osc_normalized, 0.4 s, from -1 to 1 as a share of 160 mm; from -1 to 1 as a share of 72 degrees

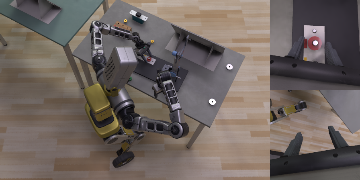R 289 -151 334, 0 0 -100, 100 0 0, 66. L 444 261 44, 25 -53 -81, -92 -39 -3, 53. Base. Camera -174 -711 1826, 20 39 -90, 88 -47 -1

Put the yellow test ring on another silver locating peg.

[0.000, 0.000, 0.000, 0.000, 0.000, 0.000, -0.20, -0.001, 0.000, 0.060, 0.000, 0.000, 0.000, 0.04, 0.000, 0.000, 0.000]
